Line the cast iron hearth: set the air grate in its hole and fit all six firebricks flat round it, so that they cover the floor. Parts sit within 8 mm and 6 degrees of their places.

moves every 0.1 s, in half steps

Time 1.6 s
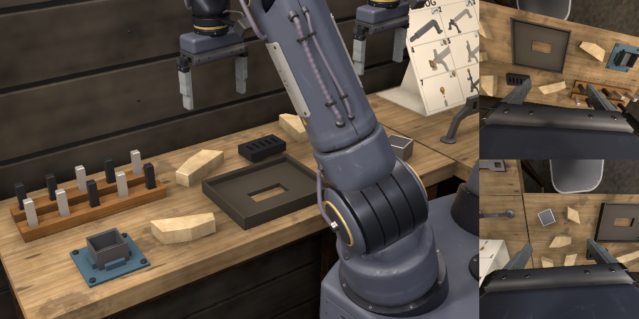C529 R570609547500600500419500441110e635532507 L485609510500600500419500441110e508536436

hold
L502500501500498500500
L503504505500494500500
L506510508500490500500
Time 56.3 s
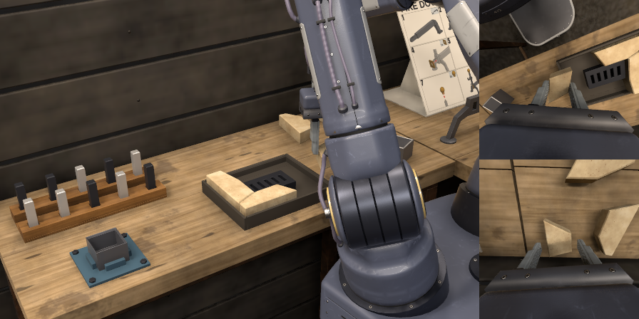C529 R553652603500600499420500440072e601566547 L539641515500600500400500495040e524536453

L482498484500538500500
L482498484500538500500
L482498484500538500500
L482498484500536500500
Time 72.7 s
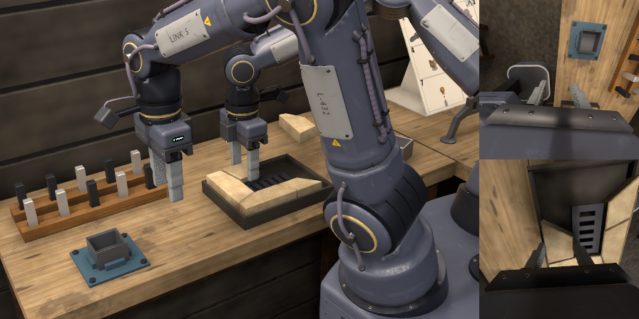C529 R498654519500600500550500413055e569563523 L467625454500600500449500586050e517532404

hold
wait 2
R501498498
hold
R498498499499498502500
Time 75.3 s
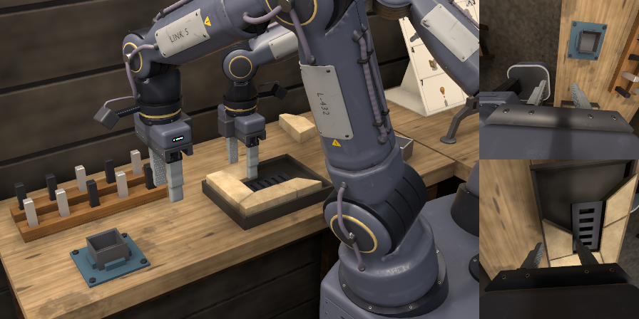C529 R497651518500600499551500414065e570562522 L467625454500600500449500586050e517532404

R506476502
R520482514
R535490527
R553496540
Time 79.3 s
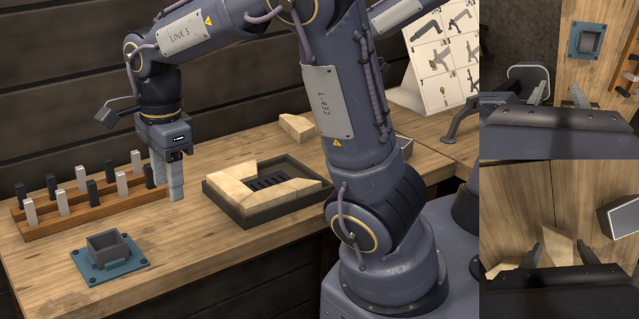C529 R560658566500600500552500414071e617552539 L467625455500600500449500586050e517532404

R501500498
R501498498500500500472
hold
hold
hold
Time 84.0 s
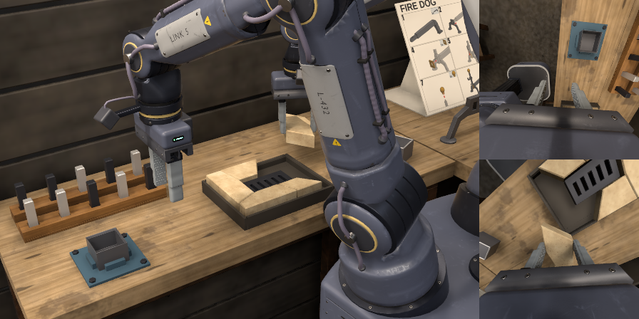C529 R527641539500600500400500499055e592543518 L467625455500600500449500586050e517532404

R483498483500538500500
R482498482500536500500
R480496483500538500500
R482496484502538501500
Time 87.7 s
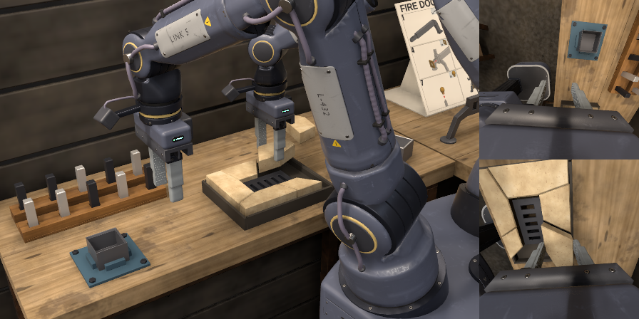C529 R512648527500600500449500586055e574547505 L467625455500600500449500586050e517532404

R503510500
R504512498
R504512498
R503510500
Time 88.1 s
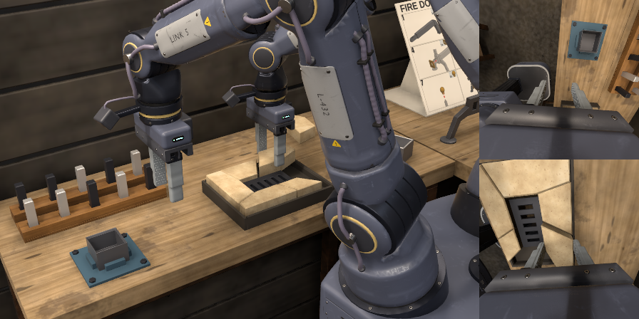C529 R512651527500600500449500586055e573548505 L467625455500600500449500586050e517532404

R503510500
R503510500
R501508498
R501506498
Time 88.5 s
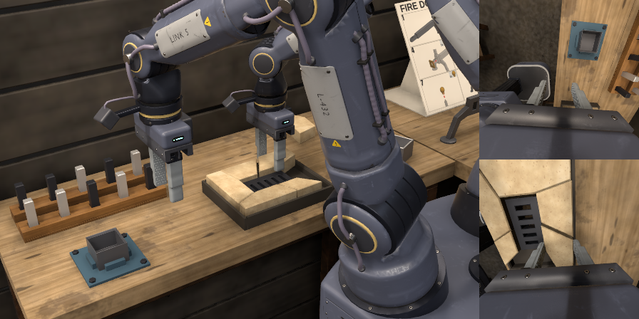C529 R512654527500600500449500586055e572549505 L467625455500600500449500586050e517532404

R502502501
hold
R503498500
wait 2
R498498499
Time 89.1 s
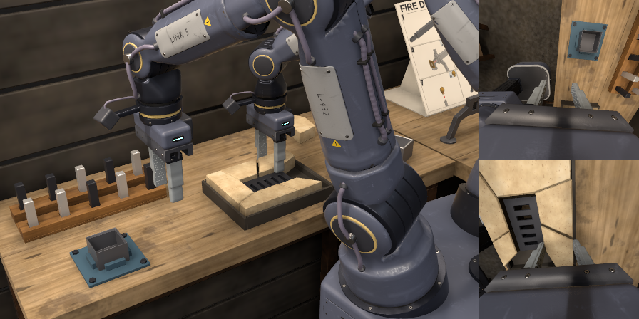C529 R512655527500600500449500586055e572550505 L467625455500600500449500586050e517532404

R497500497
hold
R501500498499500502514
R503500500499500502510
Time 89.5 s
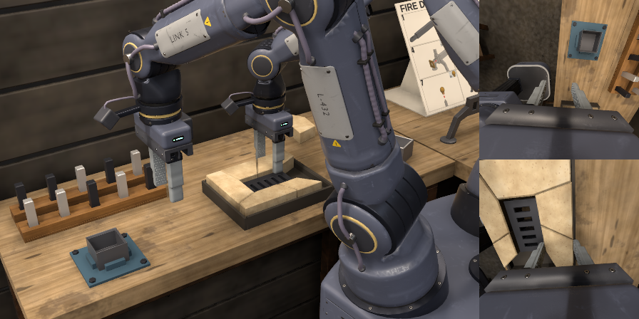C529 R511655527500600499449501586055e571550506 L467625454500600500449500586050e517532404

hold
hold
hold
hold
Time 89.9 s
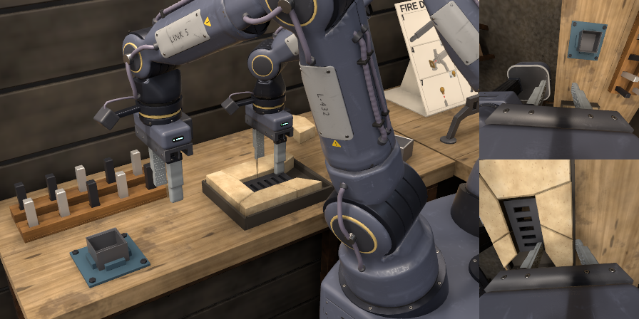C529 R511655527500600499449501586065e571550506 L467625455500600500449500586050e517532404

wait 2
R501496498
R501490498
R502482501
R502478501
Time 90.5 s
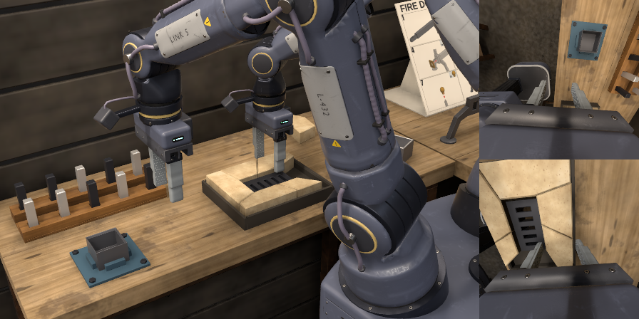C529 R511653527500600499449501586065e572550505 L467625455500600500449500586050e517532404

R503478500
R504478501
R506482505500496500500
R508486512500490500500
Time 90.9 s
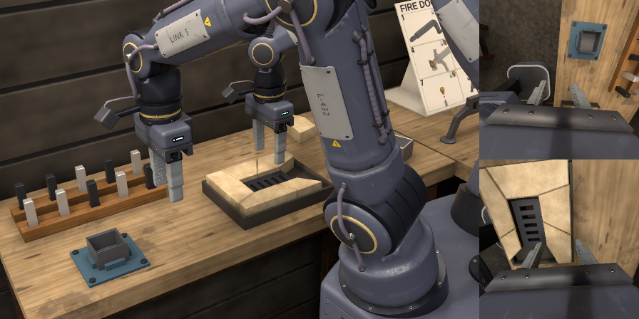C529 R511649527500600499448501586065e574548505 L467625454500600500449500586050e517532404

R512492523500482500500
R515496534500476500500
R519498543500470500500
R519498548502466501500
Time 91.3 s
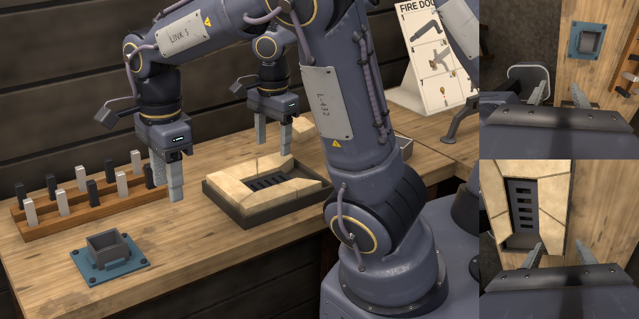C529 R514648534500600499434501575065e576548510 L467625455500600500449500586050e517532404

R521500549502464501500
R522500551500464500504
R522498551500464500500
R522496551500464500500
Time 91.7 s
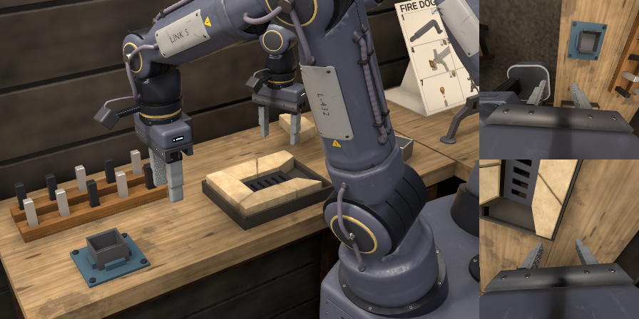C529 R518648545500600500416500554069e580550517 L467625455500600500449500586050e517532404

R521496549500464500500
R522498551500464500500
R522500551500464500500
R521500549502464501500
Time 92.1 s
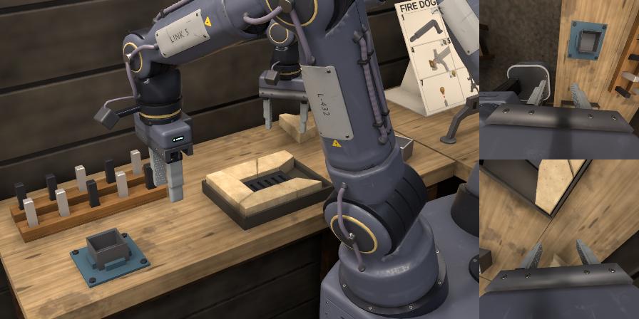C529 R523648557500600499404500529069e584552524 L467625455500600500449500586050e517532404

R521500549500464500503
R521498549500464500500
R521500547500464500500
R522502548500464500500
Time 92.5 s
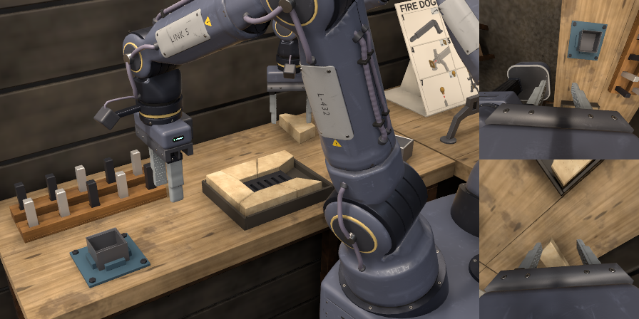C529 R527648567500600499400500502072e587555530 L467625455500600500449500586050e517532404

R522506551500464500496
R521508549502464501500
R519510545502468501500
R517512538500472500506
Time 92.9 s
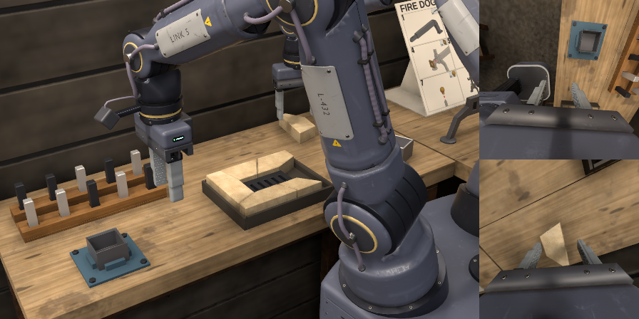C529 R531650578500600500403500475071e589559536 L467625455500600500449500586050e517532404

R513512527500480500500
R508510518500486500500
R505506510
hold
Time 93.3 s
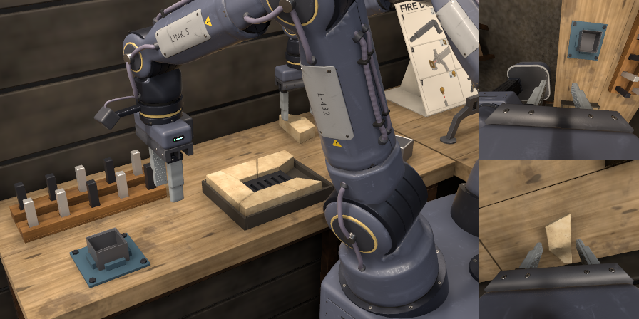C529 R533652583500600499407500464068e590562539 L467625455500600500449500586050e517532404

R503500500
hold
hold
R503502497
R501506498
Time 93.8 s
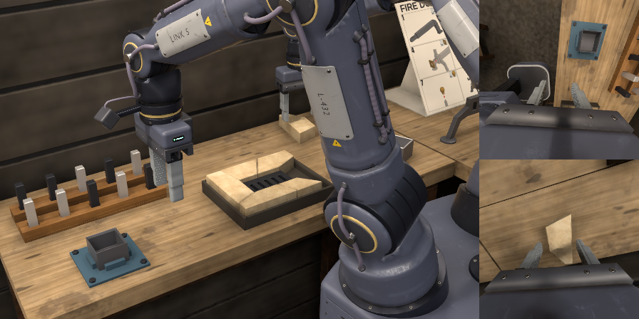C529 R533653583500600499407500464068e590562539 L467625455500600500449500586050e517532404

R501510498
R498514499502500501500
R500518497
R501516498
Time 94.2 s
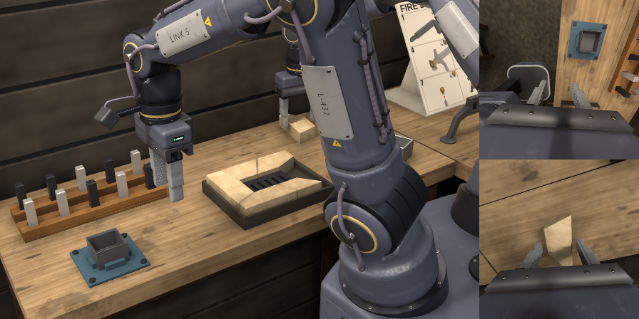C529 R533656583500600500407500464068e589563540 L467625455500600500449500586050e517532404

R501512498
R501506498
R501502498
hold
R501498498500500500472
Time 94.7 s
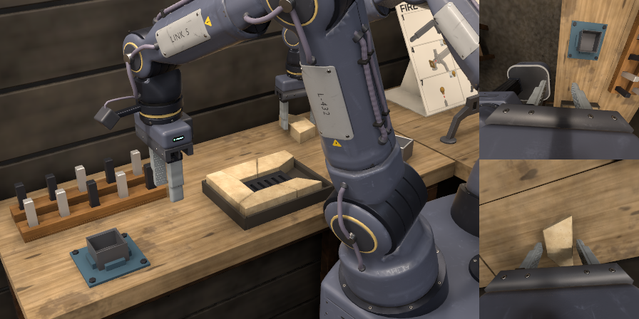C529 R533658583500600500407500464068e589564540 L467625455500600500449500586050e517532404

hold
hold
hold
hold
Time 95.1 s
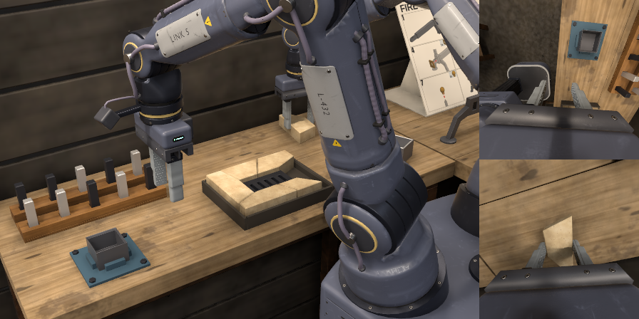C529 R533658583500600500407500464052e589564540 L467625455500600500449500586050e517532404

hold
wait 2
R501490498
R500478500
R500462497500498500500
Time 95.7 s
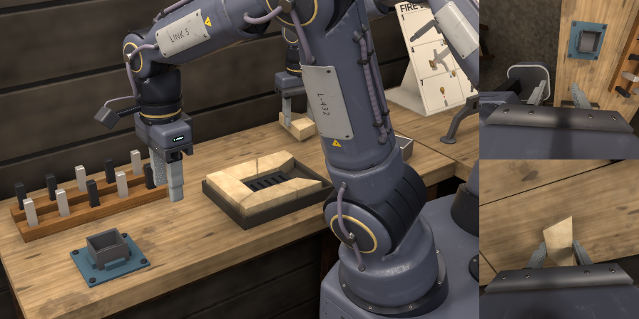C529 R532655583500600500407500464052e589563540 L467625455500600500449500586050e517532404

R502452494500496500500
R502444494500494500500
R502444494500490500500
R501454490500486500500
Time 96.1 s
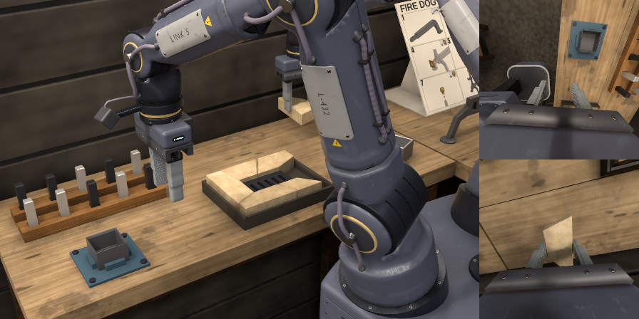C529 R533644581500600500409500458052e591559537 L467625455500600500449500586050e517532404

R499466489500482500500
R500480484500478500500
R500490482500474500500
R500496479500472500500
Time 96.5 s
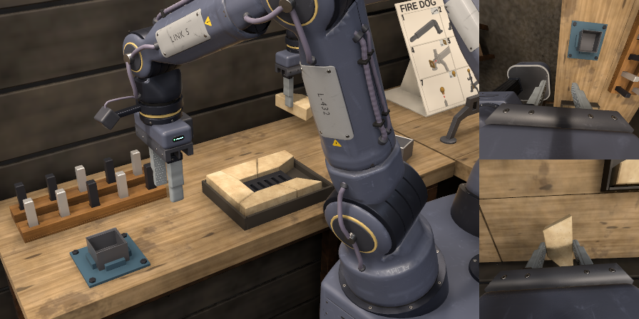C529 R532641578500600500418500443052e593556536 L467625455500600500449500586050e517532404

R501498477500468500500
R501498474500464500500
R500496476500464500500e512496505
R500496476500464500500
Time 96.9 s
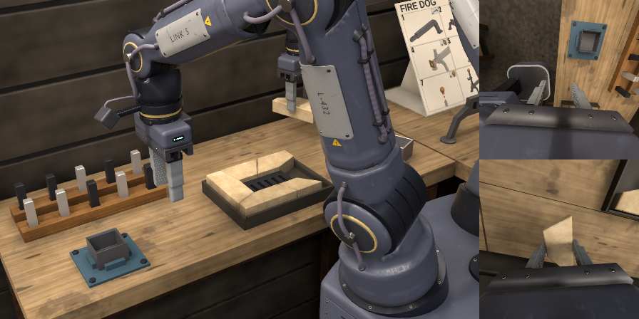C529 R532641573501600500436500423052e595555536 L467625455500600500449500586050e517532404

R501498474499462502500
R499496473499462502500
R499496473500462500500
R499496473500462500500
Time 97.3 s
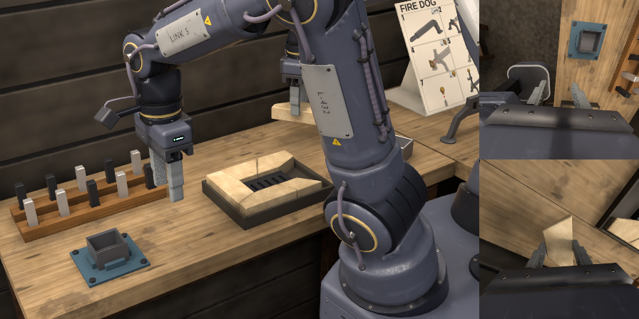C529 R531641567500600500461500408052e597554535 L467625455500600500449500586050e517532404

R499496470500462500500
R501496474500464500500
R499496473500462500500
R501498474500462500500
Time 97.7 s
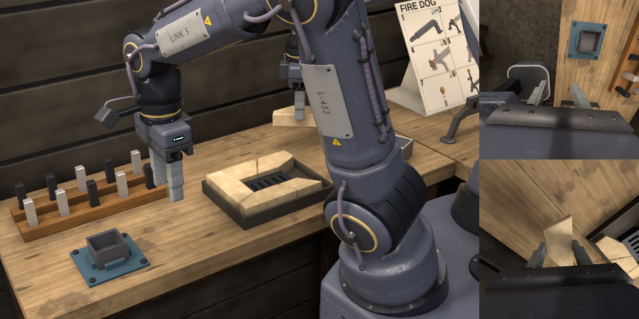C529 R531641562500600500489500401052e598553535 L467625455500600500449500586050e517532404

R501496474500464500500
R501496474500462500500
R499496473500462500500
R501496472500462500500
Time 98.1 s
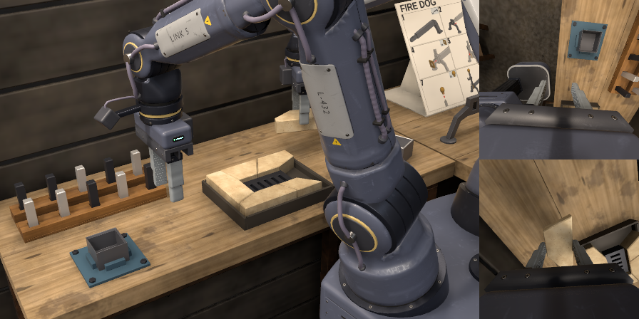C529 R531641556501600500518500402052e599552535 L467625455500600500449500586050e517532404

R499496473500464500500
R501496472499464502500
R501496472499462502500
R499498473500462500500
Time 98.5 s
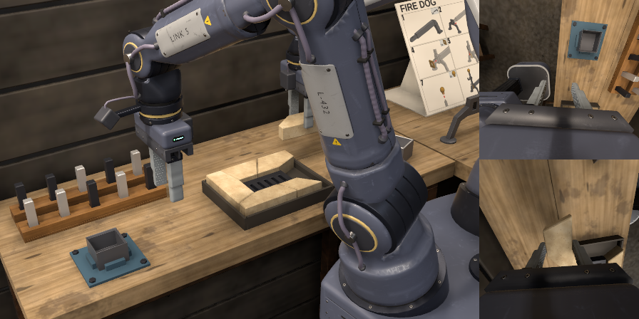C529 R530641550500600500546500411052e601551534 L467625455500600500449500586050e517532404

R498498475500462500500
R498498472500462500500
R499496473500464500500
R499496473500464500500
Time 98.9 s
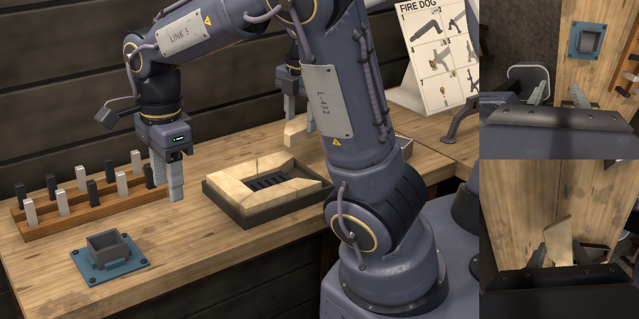C529 R529641544500600500569500428052e601551534 L467625455500600500449500586050e517532404

R501496474500462500500
R499496473500462500500
R499498473500462500500
R499498473500464500500
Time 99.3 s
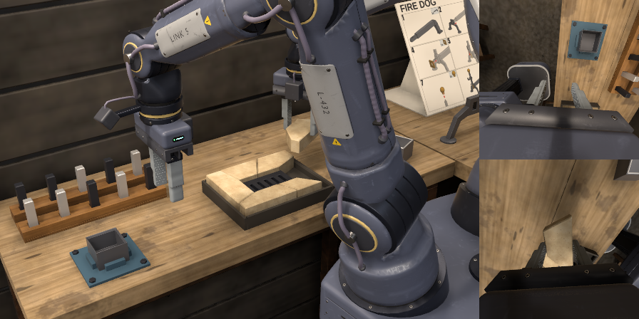C529 R529641539500600500587500451052e601551534 L467625455500600500449500586050e517532404

R501496474500464500500
R501496474500462500500
R501496474500462500500
R499496473499462502500
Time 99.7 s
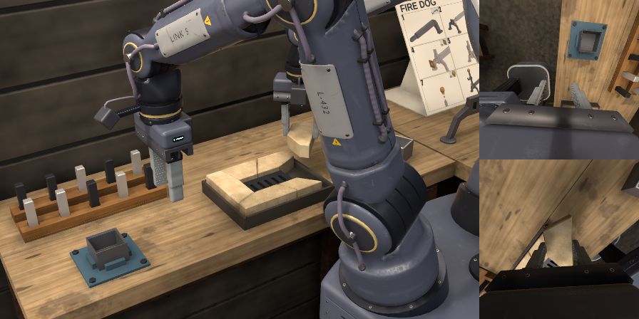C529 R529641533500600501597500478052e601551534 L467625455500600500449500586050e517532404

R499496473499462502500e499510507
R499498473500462500500
R501498472500462500500
R502496473498464499500
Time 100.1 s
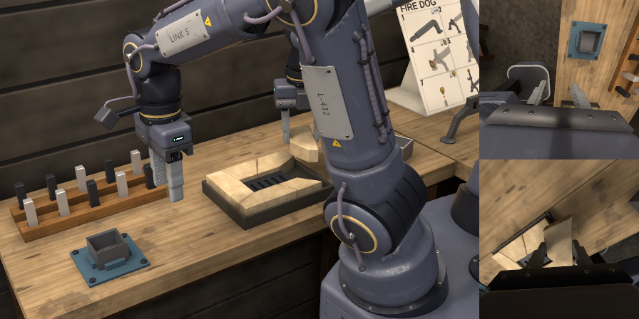C529 R528641527500600500600500507052e600553535 L467625455500600500449500586050e517532404

R501496474500464500500
R501498477500464500500
R501496477500468500500
R500498479500472500500
